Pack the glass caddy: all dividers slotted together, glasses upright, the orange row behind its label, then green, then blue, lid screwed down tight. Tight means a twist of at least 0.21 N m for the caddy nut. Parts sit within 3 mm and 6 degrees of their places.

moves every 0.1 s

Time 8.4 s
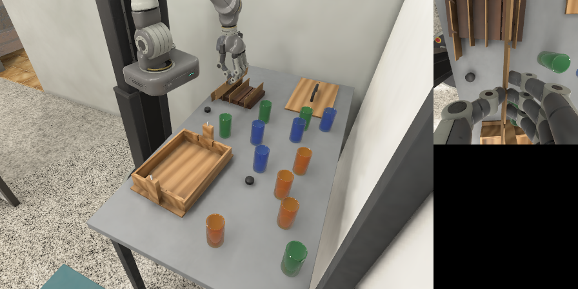C542 R515640515509599494585489448000t500489675i530509678m500509677r470509678e433510535

R475482452
R474488452
R472493452
R471496452
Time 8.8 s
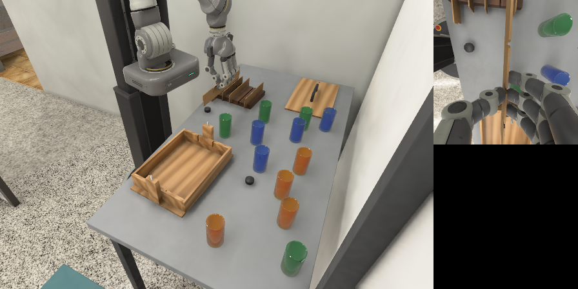C542 R502634492508599494585490448000t500489675i530509678m500509678r470509678e426511539

R471498453
R471500455498500501500
R471502454
R471504453
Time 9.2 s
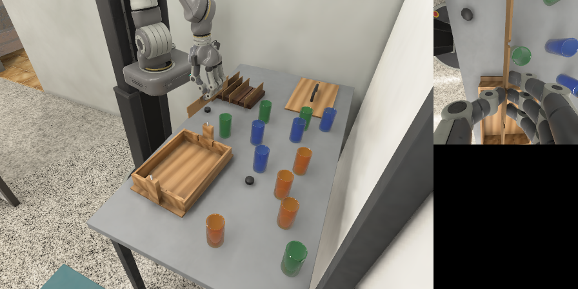C542 R490634472508599493585490448000t500489675i530509678m500509678r470509678e427511537

R472506451499500502500
R471508451
R471511452
R470515455498500501500
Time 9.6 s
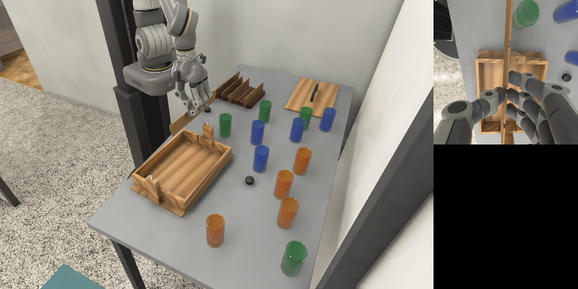C542 R477638451507600493585490448000t500489675i530509678m500509678r470509678e434510527

R471520457
R473525457
R474529459
R476531461498499501500
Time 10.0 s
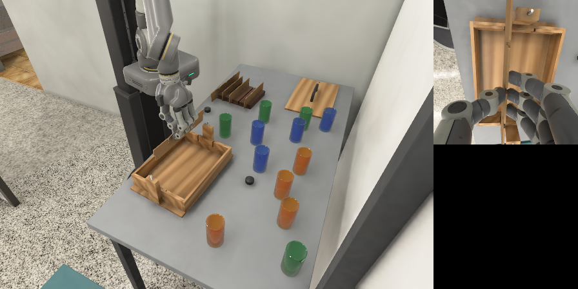C542 R466649433507600492585491449000t500489675i530509678m500509678r470509678e444511510

R482528470
R490522483
R495514493
R498507498
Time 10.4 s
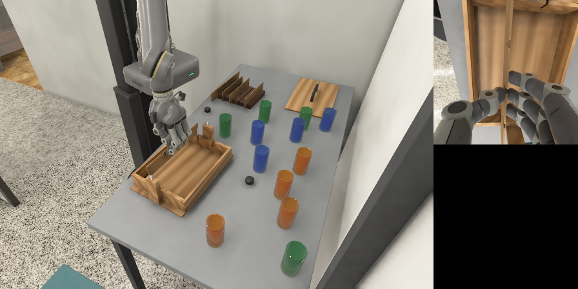C542 R462657426506599491586490450000t500489675i530509678m500509678r470509678e448515498

hold
hold
hold
R500503501499501499500
R500506501498501498500
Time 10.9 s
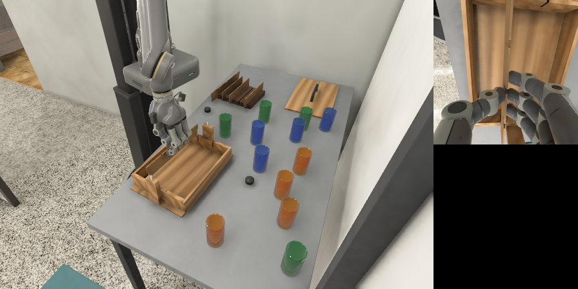C542 R462658427507599490585489449000t500489675i530509678m500509678r470509678e448515497

R500507501
R501507500
R502505501
R502502502
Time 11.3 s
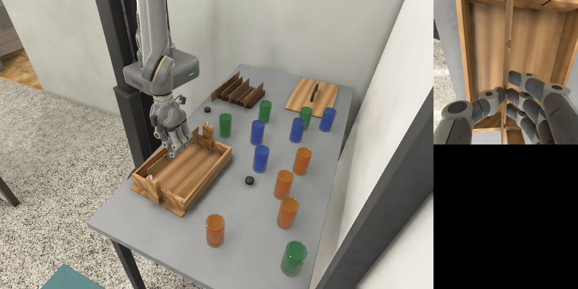C542 R463661427508599489585488449000t500489675i530509678m500509678r470509678e449515495

R501502502501500499500
R500505500502500498500t500521489r500487494
R499509499503500498500
R499511498
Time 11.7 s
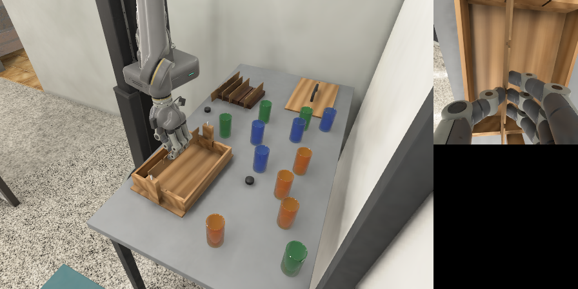C542 R462663427510599492585488449000t500489675i530509678m500509678r470509678e449517493

R499511499501500499500
R500510500
R500506500
R500503499
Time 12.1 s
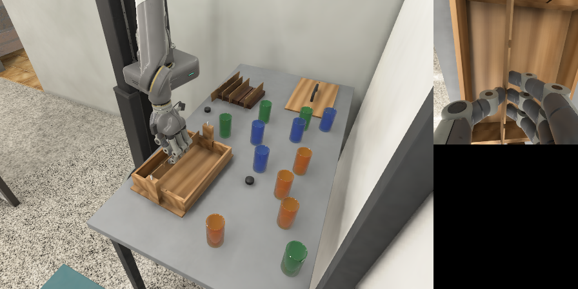C542 R462667426510599493585487448000t500489675i530509678m500509678r470509677e449518488

R499501500
R497501501
hold
R499501501
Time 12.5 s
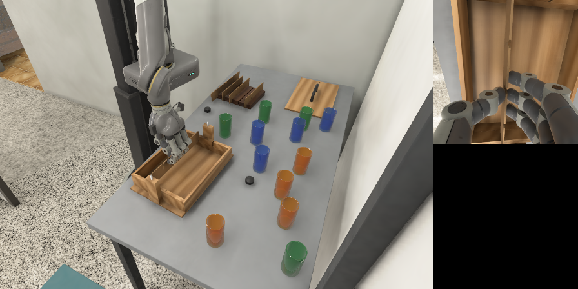C542 R462668427510599493585487448000t500489675i530509678m500509678r470509677e449518488

hold
R502500499
R503500499
R503501499
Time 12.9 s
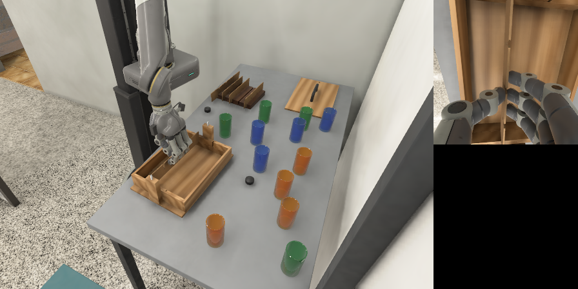C542 R462668426510599493585487448000t500489675i530509678m500509678r470509677e450519488

R502501499
hold
R501501499
R500502500
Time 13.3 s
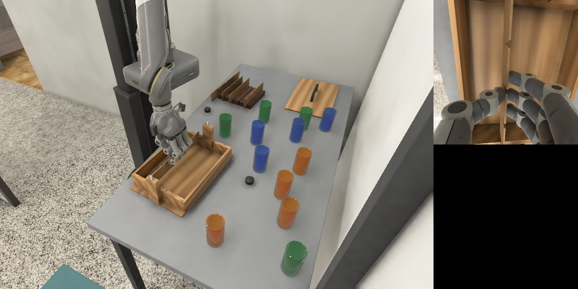C542 R463668426510599493585487448000t500489675i530509678m500509677r470509677e450519487

R499502500
hold
hold
hold
